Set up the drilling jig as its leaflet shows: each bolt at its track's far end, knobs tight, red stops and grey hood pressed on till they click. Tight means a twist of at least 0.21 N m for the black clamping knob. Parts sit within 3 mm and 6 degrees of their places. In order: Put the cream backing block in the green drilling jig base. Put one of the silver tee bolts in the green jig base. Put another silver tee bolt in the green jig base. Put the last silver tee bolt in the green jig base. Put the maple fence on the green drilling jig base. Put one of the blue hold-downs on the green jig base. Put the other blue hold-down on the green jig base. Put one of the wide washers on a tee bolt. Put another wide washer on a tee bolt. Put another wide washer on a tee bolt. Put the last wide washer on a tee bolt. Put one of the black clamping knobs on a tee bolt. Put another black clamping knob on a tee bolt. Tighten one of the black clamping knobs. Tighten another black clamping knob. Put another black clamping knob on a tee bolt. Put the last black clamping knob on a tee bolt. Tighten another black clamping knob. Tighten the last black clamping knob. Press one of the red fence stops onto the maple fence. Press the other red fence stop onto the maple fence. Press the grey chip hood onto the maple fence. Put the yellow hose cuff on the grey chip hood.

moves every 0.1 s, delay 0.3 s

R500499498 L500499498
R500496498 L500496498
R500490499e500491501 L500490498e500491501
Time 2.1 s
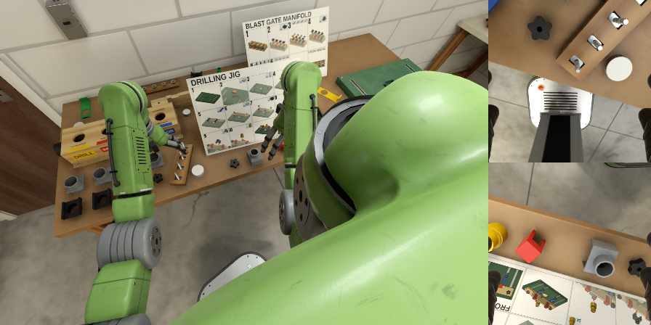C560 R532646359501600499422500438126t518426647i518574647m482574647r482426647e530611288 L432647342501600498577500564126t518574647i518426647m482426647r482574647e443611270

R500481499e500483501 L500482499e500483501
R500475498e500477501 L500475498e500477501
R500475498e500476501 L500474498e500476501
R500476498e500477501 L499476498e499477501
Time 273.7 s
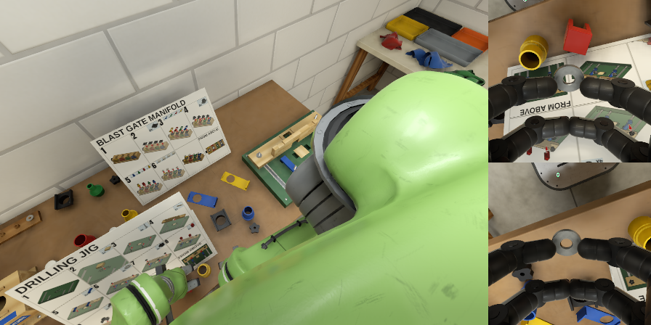C559 R496671265495599513405499468015t519483632i518514632m482506630r482494630e565629299 L452665257494598519406501466016t518515631i518483630m482494630r482506630e450628176

B484431500
B485432500
B485434500
B485435501
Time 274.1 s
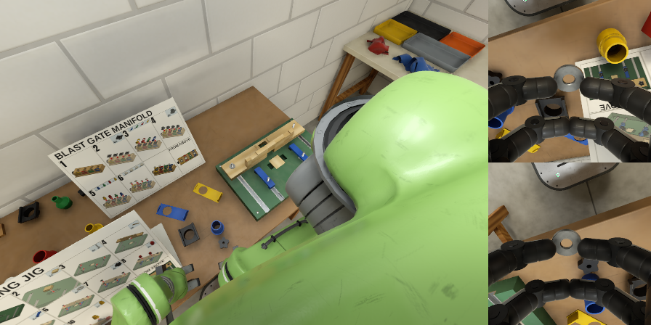C559 R496671265495599513405499468015t519483632i518514632m482506630r482494630e562629297 L452665257494598519406501466016t518515631i518483630m482494630r482506630e446628175

B485437501
B486438500
B487441500
B487442500
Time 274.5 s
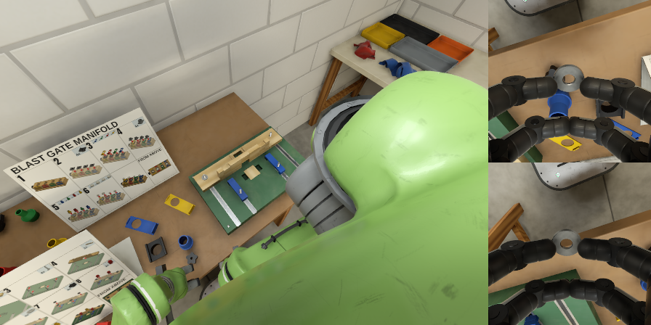C559 R496671265495599513405499468015t519483632i518514632m482506630r482494630e565629299 L452665257494598519406500466016t518515631i518483630m482494630r482506630e449628176

B487445501
B488447501
B489450500
B489452500
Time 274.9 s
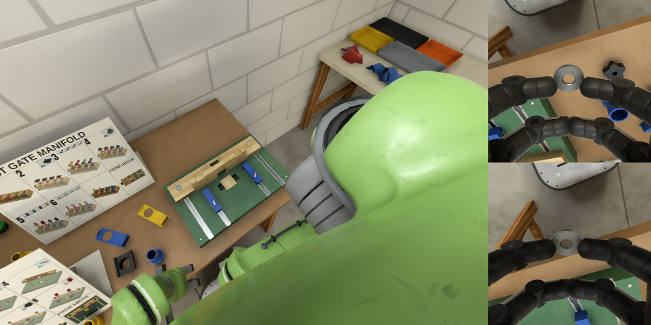C559 R496671265495599513405499468015t519483632i518514632m482506630r482494630e561629297 L452665257493598519406500466016t518515631i518483630m482494630r482506630e446628175

B489456500
B490458501
B491462500
B492465500
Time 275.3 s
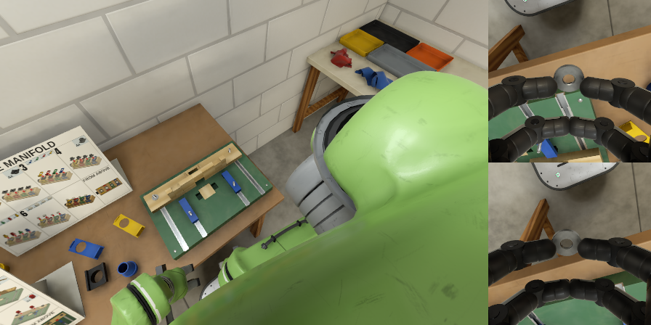C559 R496671265495599513405499468015t519483632i518514632m482506630r482494630e561629297 L452665257493598519406500466016t518515631i518483630m482494630r482506630e446628174

B493468500
B494471501
B495475500
B495479500
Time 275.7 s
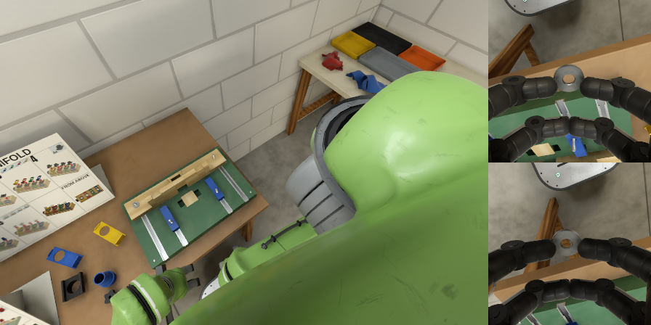C559 R496671265495599513405499468015t519483632i518514632m482506630r482494630e561629297 L452665257493598519406500466016t518515631i518483630m482494630r482506630e446628174

B496483500
B497486500
B498490500
B498493500
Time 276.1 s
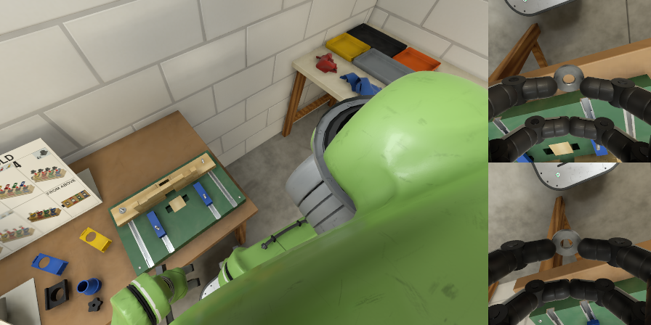C560 R496671265495599512405499468015t519483632i518514632m482506630r482494630e562629297 L452665257493598519406500466016t518515631i518483630m482494630r482506630e447628175

hold
hold
hold
R493500512 L490503511
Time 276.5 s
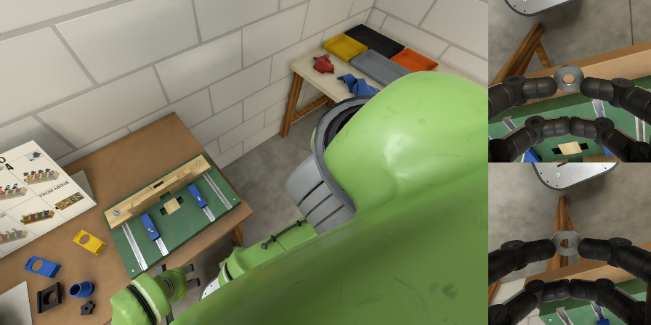C559 R496671265495599513405499468015t519483632i518514632m482506630r482494630e561629297 L452665257493598519406500466016t518515631i518483630m482494630r482506630e446628174

R487500527 L481505523
R482501542 L472508534
R479501551 L466510541
R476501557 L461511545
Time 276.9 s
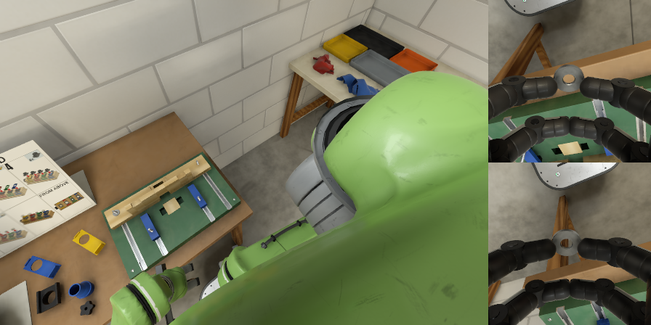C559 R495671267495599513405500468015t519483632i518514632m482506630r482494630e563629296 L451666259494598519406501466016t518515631i518483630m482494630r482506630e449628176

R473501559 L459511546500501501500
R472501559502500500500 L459511546
R472500558 L460512545
R473500557 L465511541
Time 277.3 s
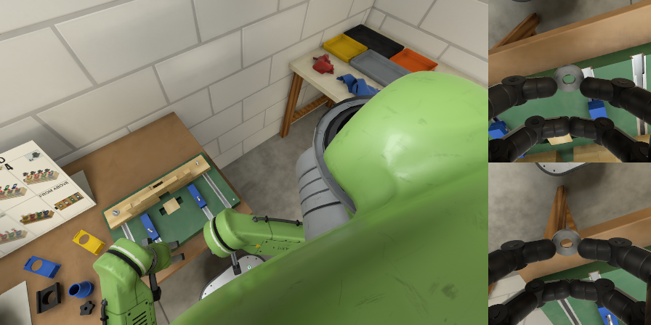C559 R486672287495599512405499468015t519483632i518514632m482506630r482494630e561631275 L436670274494598519406501466016t518515631i518483630m482494630r482506630e457635194

R475500557502501501500 L473510534
R477499557 L484511521
R478498558 L493512510
R477498558 L497508502
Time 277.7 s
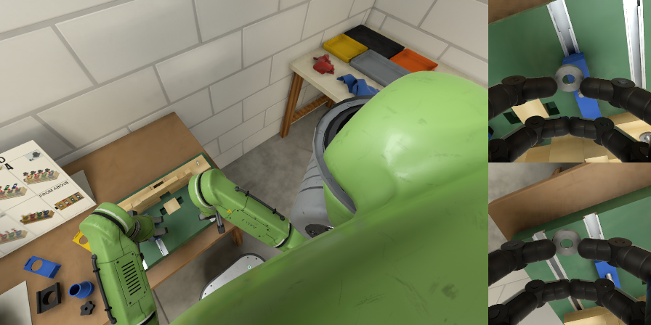C560 R474672314496599512405500468015t519483632i518514632m482506630r482494630e538635273 L419675294494598518406501467016t518515631i518483630m482494630r482506630e452638219

R476499557 L499503500
R474502555502500500500
R473505552
R474507545502501501500
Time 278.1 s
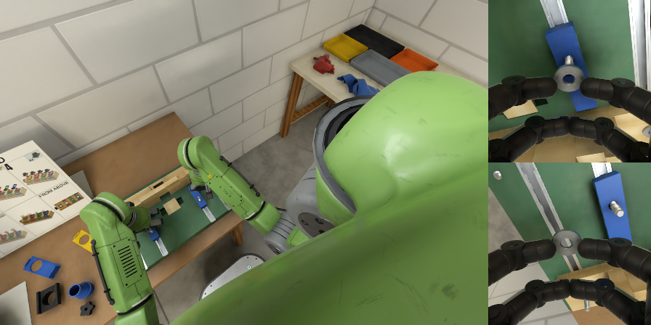C560 R464672338495599513405500469015t519483632i518514632m482506630r482494630e520635286 L415679298494598519406500467016t518515631i518483630m482494630r482506630e450639221

R477509535
R485511521502500501500
R492511510
R497507503
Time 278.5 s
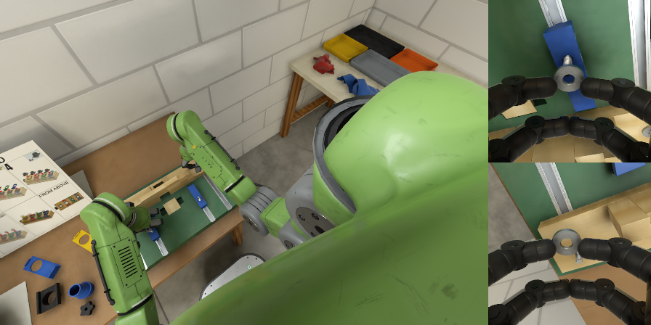C560 R454675357496599514405500469015t519483632i518514632m482506630r482494630e509633297 L416680298494598519406500467016t518515631i518483630m482494630r482506630e451639221

R499502500
hold
hold
hold
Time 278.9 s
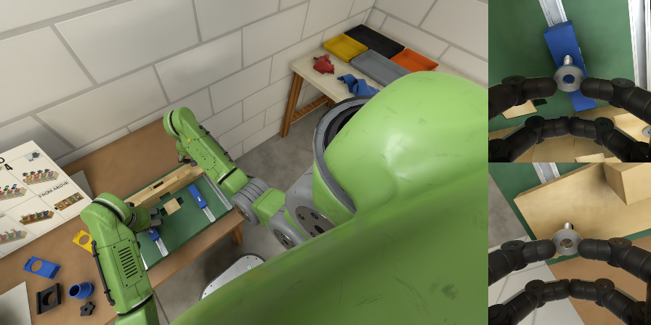C560 R450679363496599515405500470015t519483632i518514632m482506630r482494630e506632301 L416680298494598519406500467016t518515631i518483630m482494630r482506630e451639220

hold
L501499498
L502499498
hold
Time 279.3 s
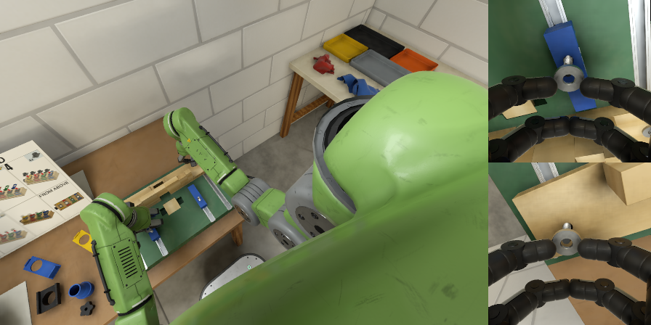C560 R449679364495599515405500469015t519483632i518514632m482506630r482494630e506632301 L416680298494598519406500467016t518515631i518483630m482494630r482506630e451639221

R501499499
R501499499
hold
R501500500 L500501500
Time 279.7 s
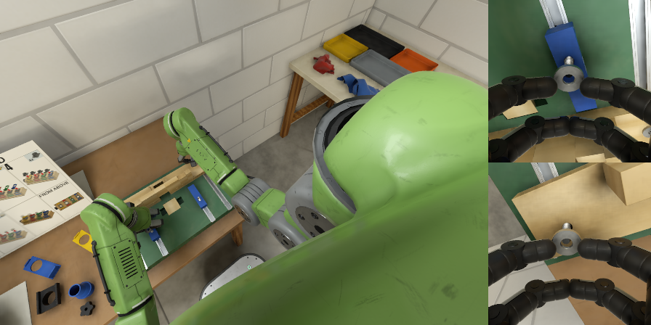C560 R449679363495599515405500469015t519483632i518514632m482506630r482494630e506632301 L416679298494598519406500467016t518515631i518483630m482494630r482506630e451639220

R500501501501500501500 L500502500499501500500
R500501501 L501503500
R500502500 L501503500
R500503500 L501504499
R501504500 L501504500
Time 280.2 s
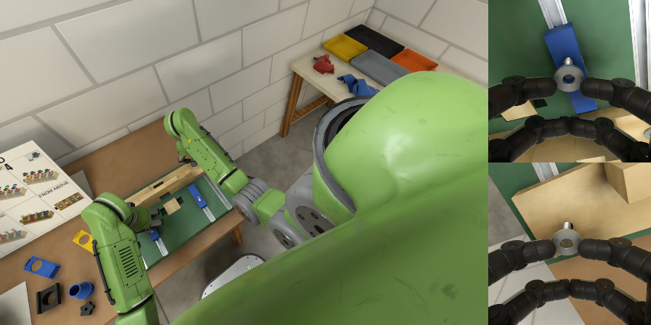C560 R449680364495599516405500469015t519483632i518514632m482506630r482494630e506632301 L416680298494598518406500467016t518515631i518483630m482494630r482506630e451639221

R501505500 L501505500
R500507500 L501507499
R500508499 L501509499
R501508499 L501509499
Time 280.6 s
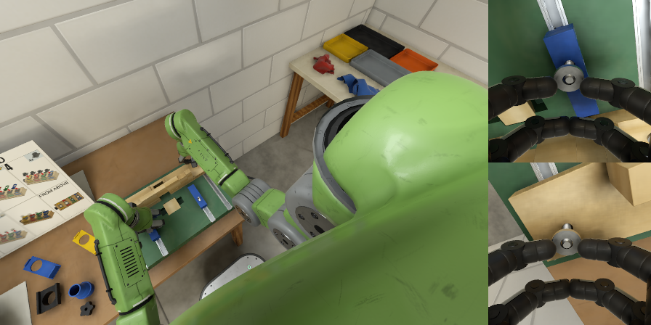C560 R449682364494599516405500469015t519483632i518514632m482506630r482494630e506633301 L416683299494598518405500467016t518515631i518483630m482494630r482506630e451639221

R501506499 L501507499
hold
hold
hold
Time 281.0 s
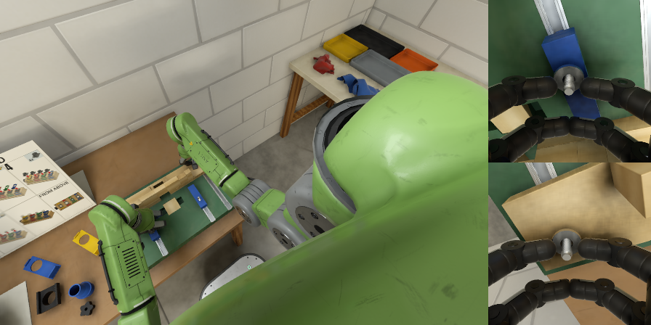C560 R449685364495599516405500469015t519483632i518514632m482506630r482494630e506633301 L416686299494598518405500467016t518515631i518483630m482494630r482506630e451640220

Rt500503498i500496498m500497499r500503499 Lt500498499i500503499m500503499r500497499
Rt500499500i500499500m500499500r500501500 Lt501500500i500501500m500501500r500499500
Ri500501500m500501500r500499500 Lt500501500i500499500m500499500r500501500
Rt500498500i500502500m500502499r500498499 Lt500502500i500498500m500498500r500502500
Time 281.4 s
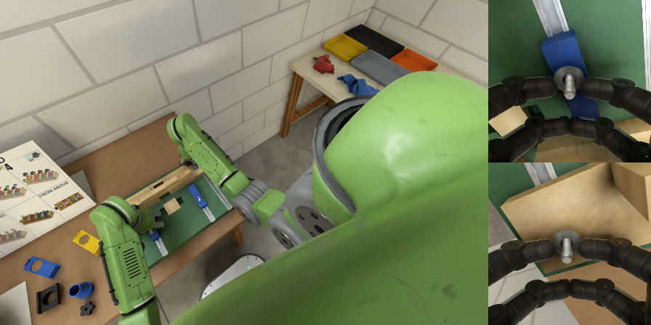C560 R449686364494599516405500469015t519483632i518514632m482506630r482494630e506633301 L416687298494598518405500467016t518515631i518483630m482494631r482506630e451640220

Rt500497500i500504500m500505500r500495500 Lt499503500i500497500m500498499r500502499
Rt500493500i500508499m500513500r500487500 Lt500506499i500493500m500489499r500512499
Rt500490500i500512498m500518500r500483500 Lt500510500i500488500m500483500r500517500
Rt500493500i500508499m500514500 Lm500484500r500515500
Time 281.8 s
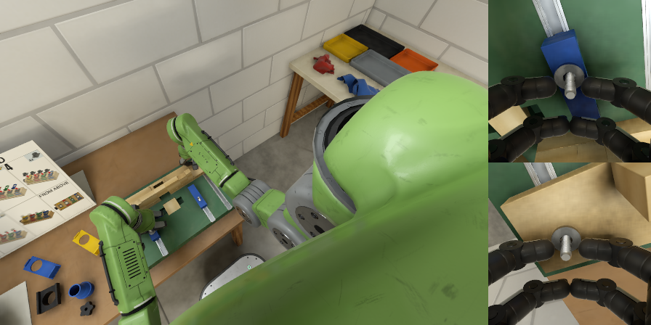C560 R449686364494599516405500469018t519481632i518515632m482508630r482492630e506633301 L416686298494598518405500467019t519516631i518482631m482493631r482508631e451640220

Rt500499500r500492500 Lt500504500i500495500
Rt500502499 Lt500501500i500501500r500504500
Li500503500
Li500503500
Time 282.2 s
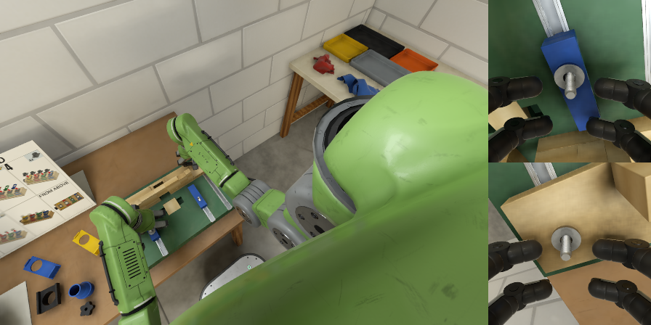C560 R449686364494599516405500469037t519472632i518526631m482525631r482475630e506633301 L416686298494598518405500467040t519526631i518470631m482476631r482524630e451640220

R502494499 L500494499500499500500
R503484499 L500486498
R513476493498500499500 L499481486499492500500t500499499i500501500m500501500r500499500
R529473482496498498500 L498482468498481499500t500497499i500504499m500504499r500496499
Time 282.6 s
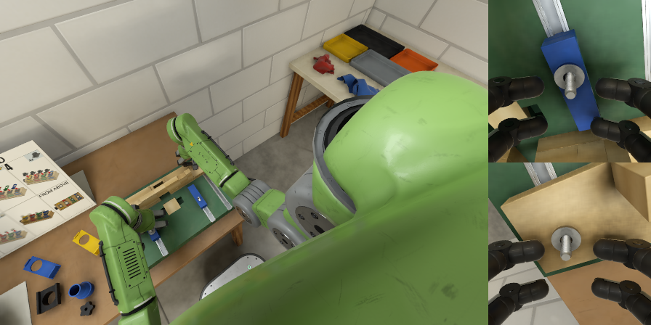C560 R449685364494599516405500469036t519474631i518526631m482526631r482474630e506633301 L416686298494598518406500467037t519526631i518473631m482474630r482526630e451640220

R541475469494495498500 L498485454497472498500t500498500i500502500m500502500r500498500
R543478458494491498500 L499486447496467497500t500499499i500503499m500502499r500498499
R540482452494488497500e528494470 L498487450496468497500t500500501i500500501m500500501r500500501e507498487
R537486449494486496500 L497490458496473497500
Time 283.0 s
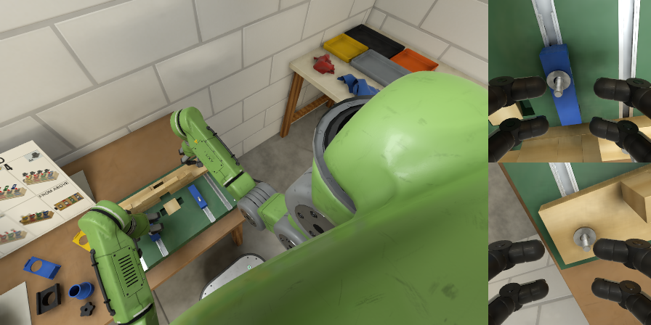C560 R460674357495599511406499466036t519474631i518526631m482526631r482474630e513633296 L416679287491599514416501446032t519524630i518476630m482477630r482524630e454639213

R533489452494487496500 L496494470497479497500t500500501
R528492459494489496500 L497497480498485498500
R521494468495491497500 L499497489498492499500
R514497478497494498500
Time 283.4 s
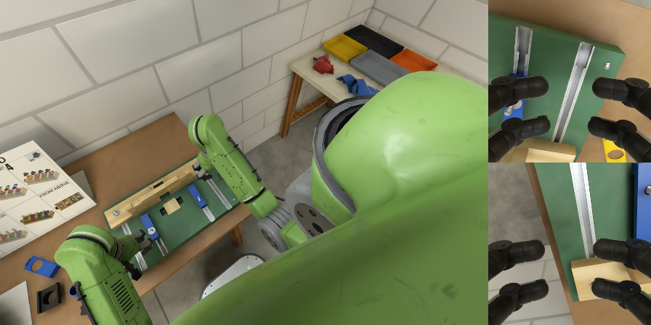C559 R474669340497600505413499451036t519474631i518526631m482526631r482474630e522632286 L415675271492599507441501419032t519524631i518476631m482476631r482524631e457639208

R509499488498496498500 L501500499499499500500
hold
L500500499
hold
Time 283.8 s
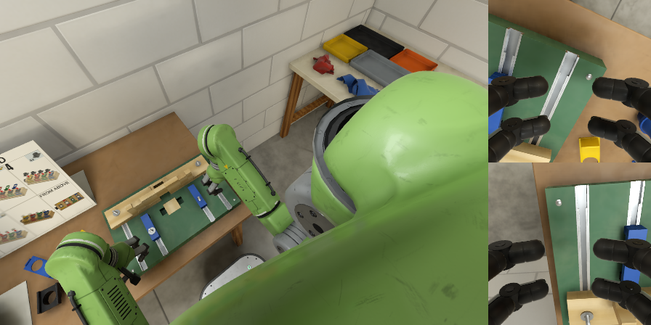C559 R483666328500600500419500441036t519474631i518526631m482526631r482474630e531629276 L415674267493600505450500413032t519524631i518476631m482476631r482524631e459638206

hold
B500501500
B500504500
B500509500
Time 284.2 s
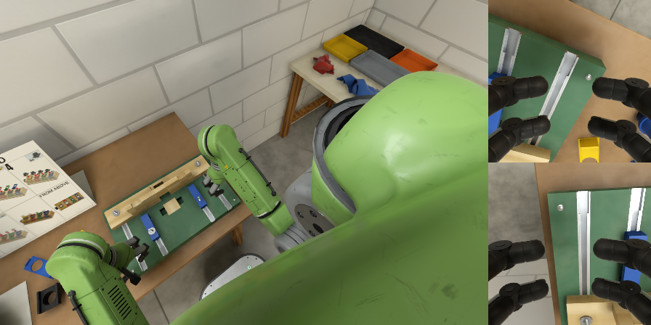C560 R483666328501600499419500441036t519474631i518526631m482526631r482474630e531628276 L415674266492600505450500413032t519524631i518476631m482476631r482524631e459638206

B500514500
B500519500
B500523499
B500528499
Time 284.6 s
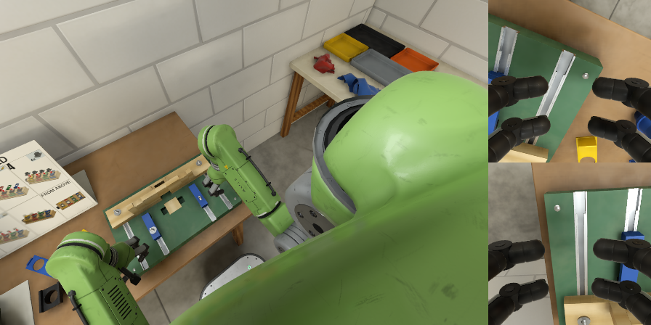C560 R483666328500600499419500441036t519474631i518526631m482526631r482474630e531628276 L414674266492600504450500413032t519524631i518476631m482476631r482524631e459638206

B499532500
B499536500
B500540499
B500545499
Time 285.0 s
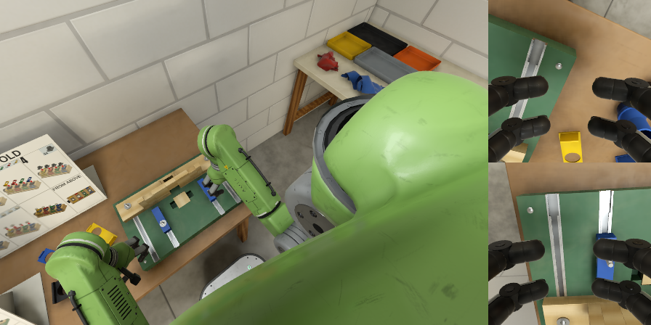C560 R483666328501600499419500441036t519474631i518526631m482526631r482474630e531628275 L414674266492600504450500413032t519524631i518476631m482476631r482524631e459638205

B500548499
B500552499
B500554499
B499558499
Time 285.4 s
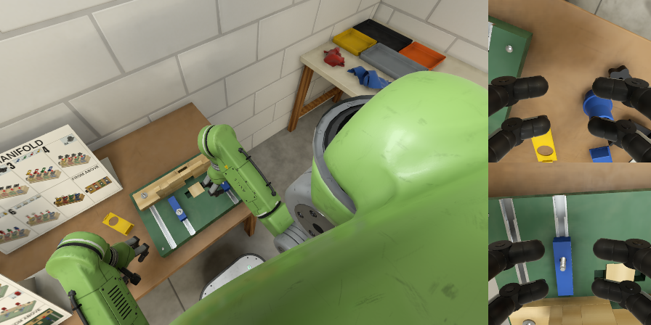C560 R483666328500600499419500441036t519474631i518526631m482526631r482474630e532628277 L414674266492600504450500413032t519524631i518476631m482476631r482524631e461638207

B499560499
B499563499
B500564499
B500566499
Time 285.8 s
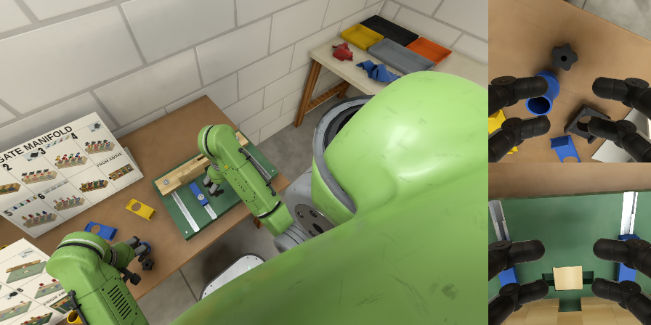C560 R483666328501600499419500441036t519474631i518526631m482526631r482474630e531628275 L414674266492600504450500413032t519524631i518476631m482476631r482524631e459638206

B500568499
B499569499
B499570499
B499570499
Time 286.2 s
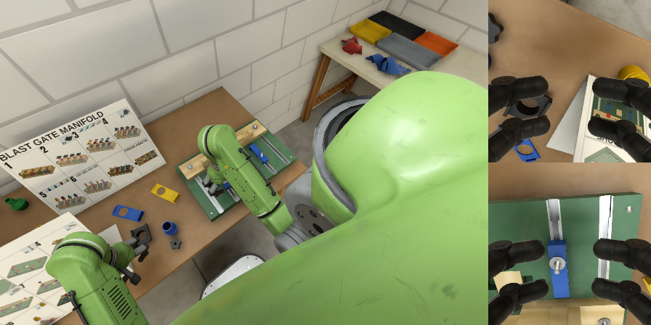C560 R483666328501600499419500441036t519474631i518526631m482526631r482474630e531628276 L414674266492600505450500413032t519524631i518476631m482476631r482524631e459638206

B500570499
B500570499
B500569499
B499568499
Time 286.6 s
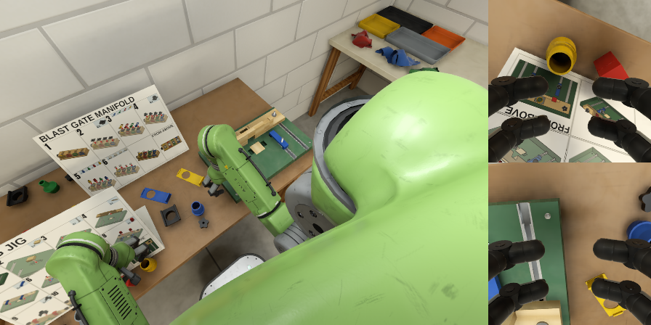C559 R483666328501600499419500441036t519474631i518526631m482526631r482474630e531628276 L414674266492600505450500413032t519524631i518476631m482476631r482524631e459638206

B499567499
B500565499
B500563499
B499561499
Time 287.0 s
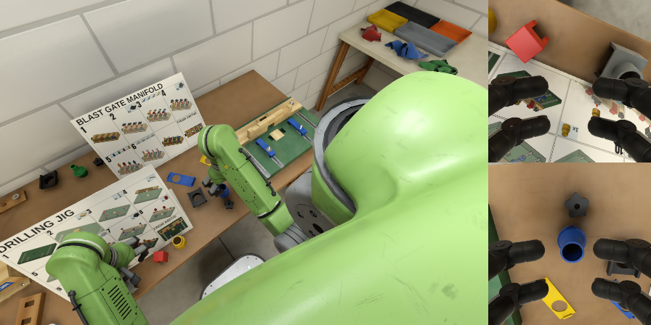C560 R483666328501600499419500441036t519474631i518526631m482526631r482474630e534628278 L415674266493600505450500413032t519524631i518476631m482476631r482524631e462638208

B499559499
B500556499
B500553499
B500550499
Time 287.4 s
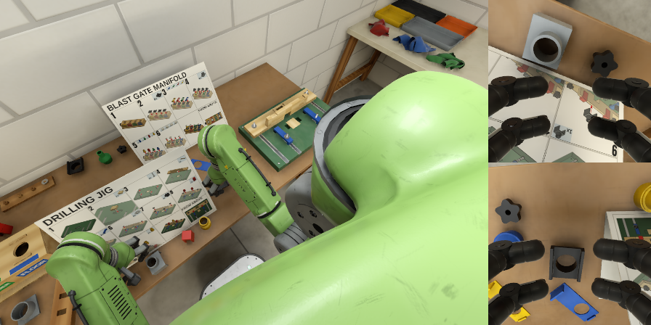C559 R483666328501600499419500441036t519474631i518526631m482526631r482474630e534628278 L415674266493600505450500413032t519524631i518476631m482476631r482524631e462638208

B500547499
B500543499
B499538499
B499534500
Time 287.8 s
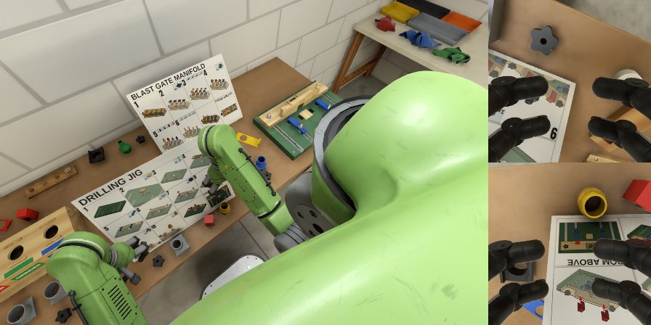C559 R483666328501600499419500441036t519474631i518526631m482526631r482474630e534628278 L415674267493600505450500413032t519524631i518476631m482476631r482524631e462638208

B500530500
B500525500
B500520499
B500516500
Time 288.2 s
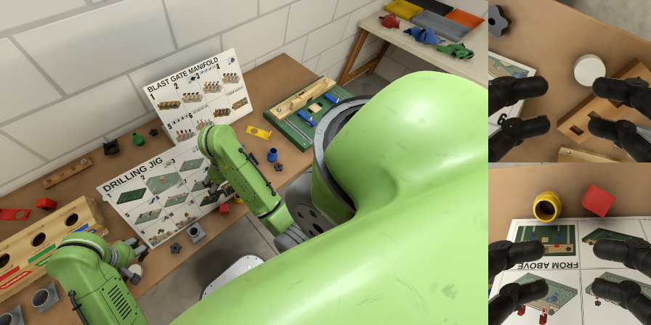C559 R483666328501600499419500441036t519474631i518526631m482526631r482474630e532628276 L415674267493600505450500413032t519524631i518476631m482476631r482524631e460638207

B500512500
B500507500
hold
hold
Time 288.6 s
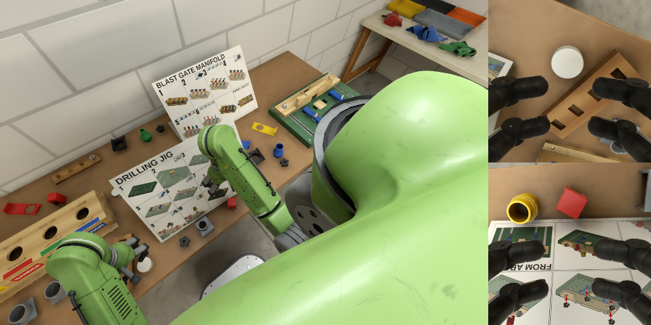C559 R483666328501600499419500441036t519474631i518526631m482526631r482474630e532628277 L415674267493600505450500413032t519524631i518476631m482476631r482524631e460638207

hold
hold
hold
hold
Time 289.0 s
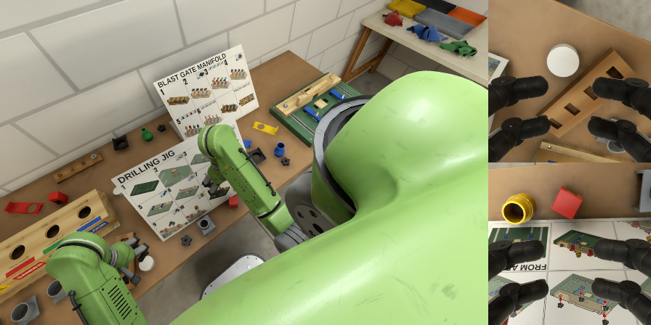C559 R483666328501600499419500441036t519474631i518526631m482526631r482474630e531628276 L415674266493600505450500413032t519524631i518476631m482476631r482524631e459638206

R491507487e503502497
R482515475e506505496
R474524468
R471528468
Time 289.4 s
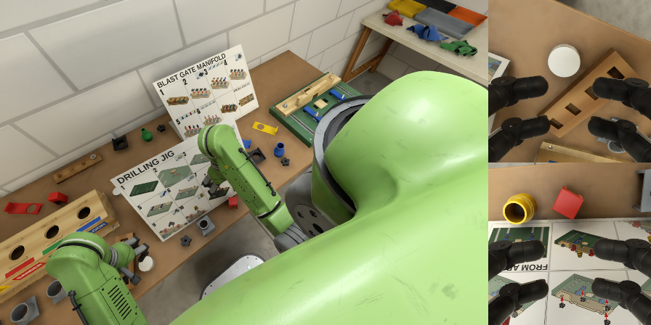C559 R482667326501600499419500441036t519474631i518526631m482526631r482474630e532628275 L415674266492600505450500413032t519524631i518476631m482476631r482524631e459638206

R474530483500499501500
R481529501
R486520512
R490509515
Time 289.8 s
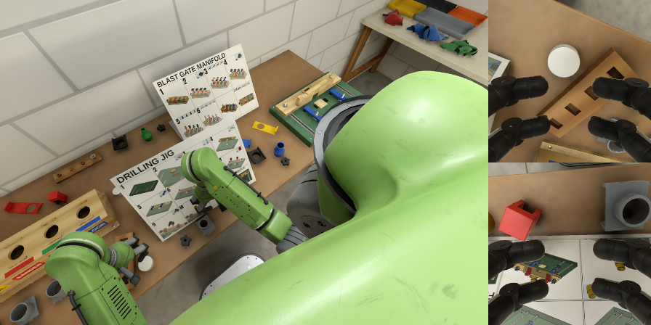C559 R472676315501600499419501441036t519474631i518526631m482526631r482474630e533632276 L414673266492600505450500413032t519524631i518476631m482476631r482524631e459638206

R492502513
R492500511
R493500510
R494499508
